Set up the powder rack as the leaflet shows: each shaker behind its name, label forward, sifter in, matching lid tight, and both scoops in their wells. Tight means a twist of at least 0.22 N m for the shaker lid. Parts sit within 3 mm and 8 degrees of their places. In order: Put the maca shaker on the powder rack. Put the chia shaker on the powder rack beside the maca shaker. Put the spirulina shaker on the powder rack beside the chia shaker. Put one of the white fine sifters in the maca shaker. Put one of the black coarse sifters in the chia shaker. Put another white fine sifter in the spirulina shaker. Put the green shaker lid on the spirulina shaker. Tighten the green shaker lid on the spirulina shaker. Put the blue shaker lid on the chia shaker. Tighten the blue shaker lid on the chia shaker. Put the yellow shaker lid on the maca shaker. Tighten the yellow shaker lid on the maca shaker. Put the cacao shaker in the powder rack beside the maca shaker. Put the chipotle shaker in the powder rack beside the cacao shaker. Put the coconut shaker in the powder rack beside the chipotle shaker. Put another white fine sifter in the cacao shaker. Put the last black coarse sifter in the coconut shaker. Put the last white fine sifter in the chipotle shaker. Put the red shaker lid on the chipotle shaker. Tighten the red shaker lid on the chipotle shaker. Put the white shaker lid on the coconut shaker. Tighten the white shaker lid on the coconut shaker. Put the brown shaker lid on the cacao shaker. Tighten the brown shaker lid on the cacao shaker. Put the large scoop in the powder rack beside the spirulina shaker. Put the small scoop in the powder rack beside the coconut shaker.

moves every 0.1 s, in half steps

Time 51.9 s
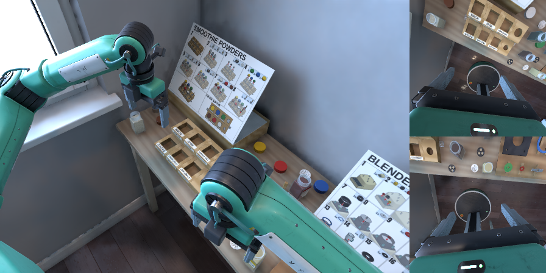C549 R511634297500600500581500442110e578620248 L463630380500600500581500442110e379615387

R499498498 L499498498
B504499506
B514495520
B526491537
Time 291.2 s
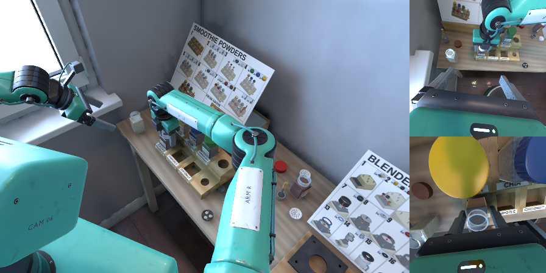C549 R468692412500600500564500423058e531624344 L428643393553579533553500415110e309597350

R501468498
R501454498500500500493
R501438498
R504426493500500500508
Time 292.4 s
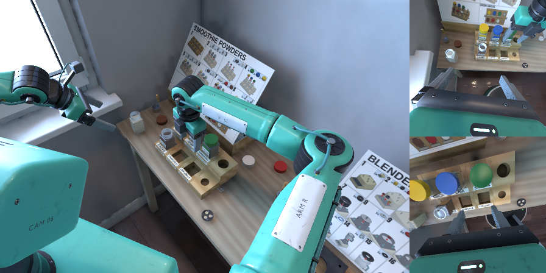C549 R493669387500600501561501421064e563611330 L428643393553578532553500415110e309597350

R570494432498504501500
R575494435
R579496442499502498500
R582498452499502498500
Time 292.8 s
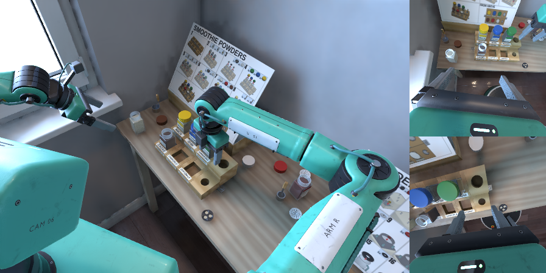C549 R509668374500600501559500420064e579611316 L428643393553578533553500415110e309597350

R587498461498504501503
R589498470498504501500
R593500482500502500495
R593500490500502500500e536496444
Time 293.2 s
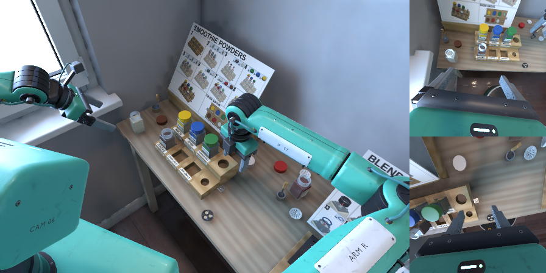C549 R529668369500600500558500418062e591612302 L428643393553579533553500415110e309598350

R595500491500504500500
R595498489
R594502488499502498500
R590502487499504498500
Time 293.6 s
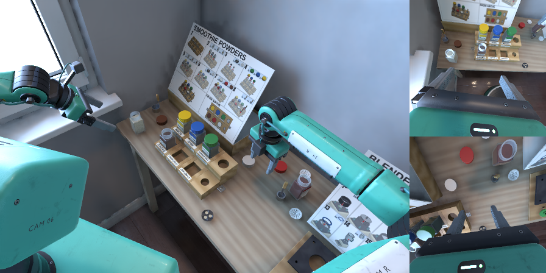C549 R550669367500600500556500417062e598611289 L428643393553579533553500415110e309597350

R592502486
R595502489500502500500
R591502493500502500500
R588502494500504500500
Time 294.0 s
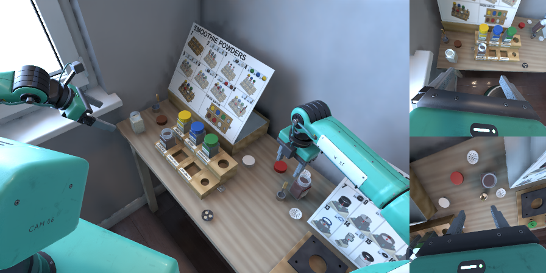C549 R570669366499600500554500416062e602612279 L428643393553579533553500415110e309597350

R575506493e508498477
R565510494
R555516495
R540526495499502498500
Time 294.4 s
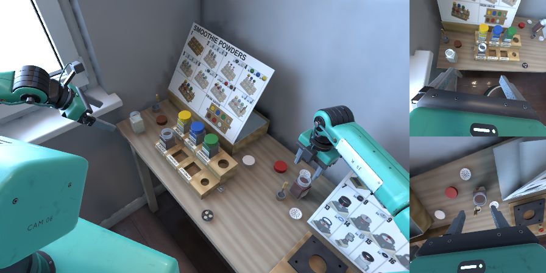C549 R583672365499600500553500415062e603613274 L428643393553579533553500415110e309597350

R524528495
R510526497
R502518499
R500512500
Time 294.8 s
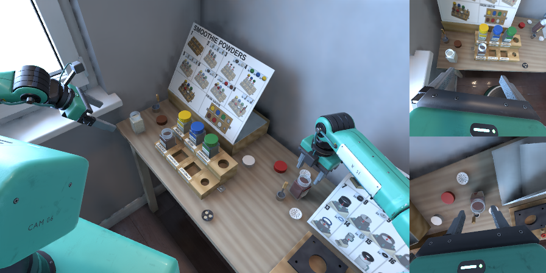C549 R586678364500600499553499415062e603615273 L428643393553579533553500415110e309597350

R499504498
hold
R499498498
hold
hold
hold
R498498499
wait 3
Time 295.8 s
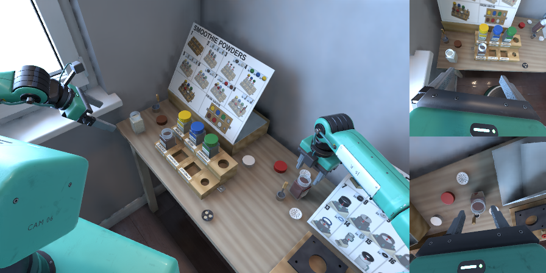C549 R586679365500600500553500415062e603615273 L428643393553579533553500415110e309597350

R499504498
R499510496500500500503
R499522496
R499532498502500499495
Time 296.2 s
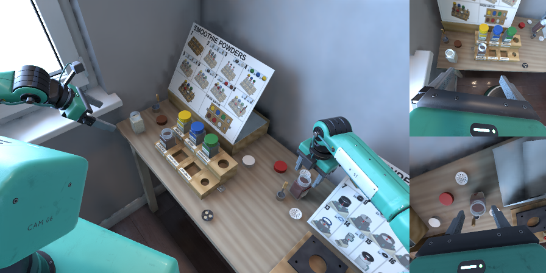C549 R586683364500600499553500415065e603616273 L428643393553579533553500415110e309597350

R498538501
R498538501
R499534498
R501526498
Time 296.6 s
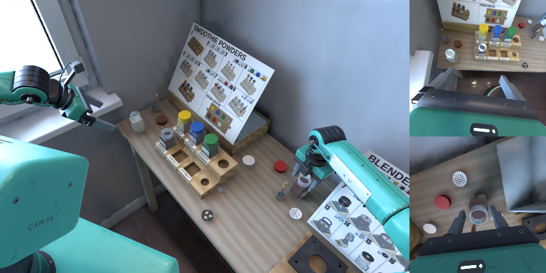C549 R586691365500600500553500415059e603619274 L428643393553579533553500415110e309597350

R499518496
R499510498
hold
hold
hold
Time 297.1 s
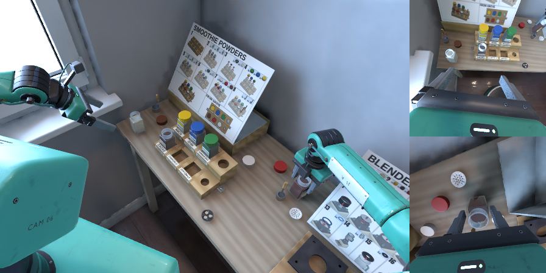C549 R586693365500600500553500415059e603621274 L428643393553579533553500415110e309597350

R499498498500500500493
hold
hold
R499498498500500500493
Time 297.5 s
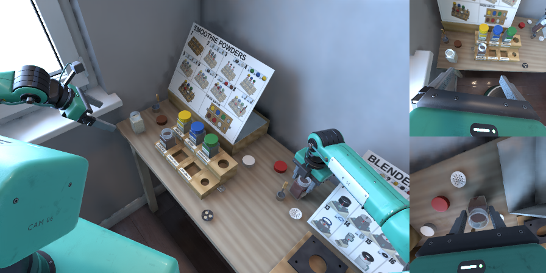C549 R586693365500600500553500415046e603621274 L428643393553579533553500415110e309597350

hold
R498498499500500500493
hold
hold
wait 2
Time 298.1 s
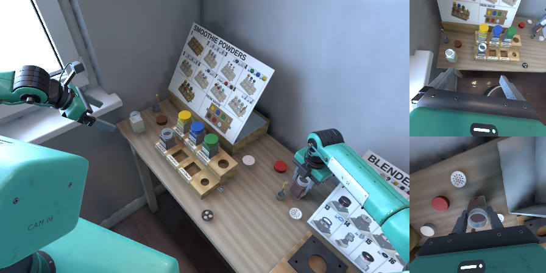C549 R586693365500600500553500415045e603621274 L428643393553579533553500415110e309597350

R499490498
R499482496
R499468496
R499452496
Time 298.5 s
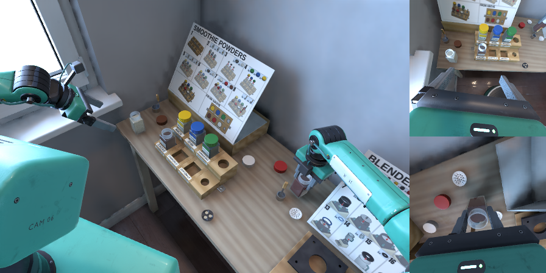C549 R586688364500600500553500415045e603619274 L428643393553579533553500415110e309597350

R499436498e502472499
R498422499
R486418496500506500500
R471422494500514500500
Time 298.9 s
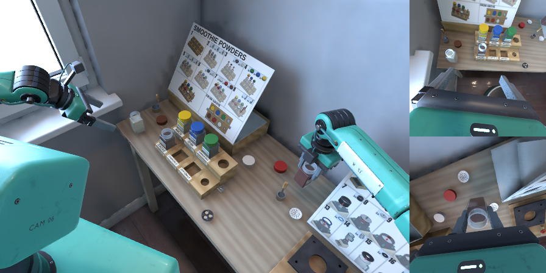C549 R584674364500600500551500414045e603613272 L428643393553579533553500415110e309597350

R450448493500524500500
R430476495499532502500
R424492495499536502500
R423498491500538500500
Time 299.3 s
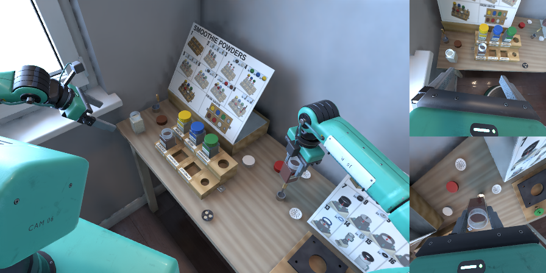C549 R569667363500600500527500404045e603611275 L428643393553579533553500415110e309597350

R421500487500538500500e492494523
R419498488500538500500
R419496488500538500500
R422498489500536500500
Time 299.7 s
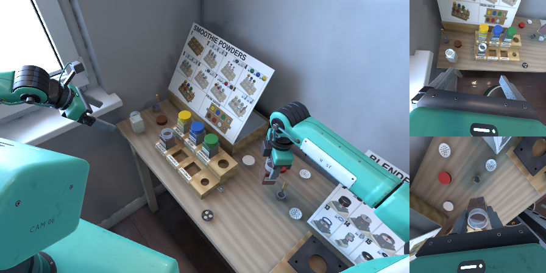C549 R551667361500600500498500400045e601610281 L428643393553579533553500415110e309597350

R423498491501536502500
R421498492501538502500
R419498494500538500500
R420498498500538500500e476494553
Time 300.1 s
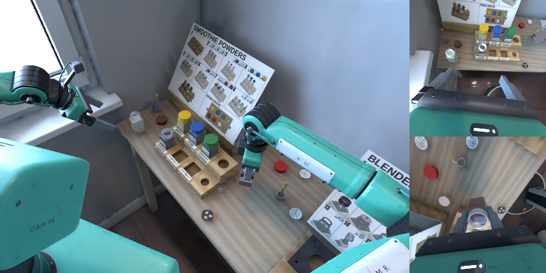C549 R536667359500600500473500404045e597611290 L428643393553579533553500415110e309597350

R418498503500538500500 Le503500503
R413500510501536502500e462496565
R414504520501534502500
R418502532500532500500
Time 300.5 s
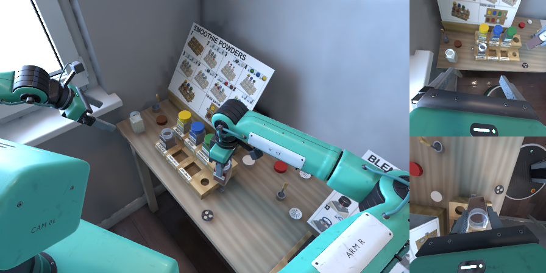C549 R515668363500600500445500416045e589610303 L428643393553579533553500415110e309598350

R421508543500526500500
R426508553502522499500
R430506560502518499500
R433504565501516502500
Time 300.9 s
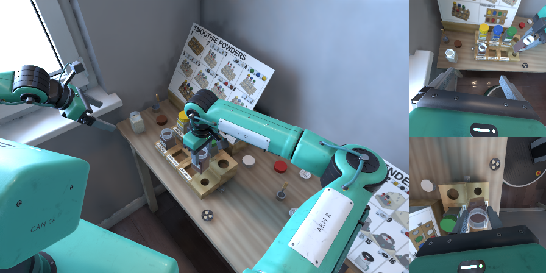C549 R500670374500600500433500426045e576611320 L428643393553579533553500415110e309598350

R442504565501514502500
R449504560502512499500
R452504557502510499500
R455504553502508499500
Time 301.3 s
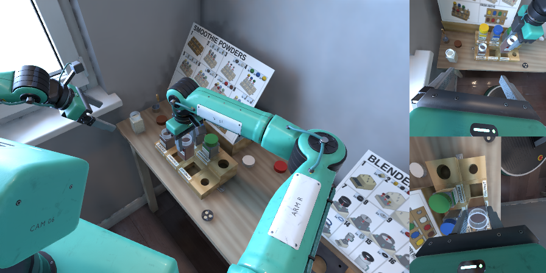C549 R486671390500600499426499433045e561612331 L428643393553579533553500415110e309598350

R463512544502508501500
R473520535502506501500
R485528521502504499500
R495532510
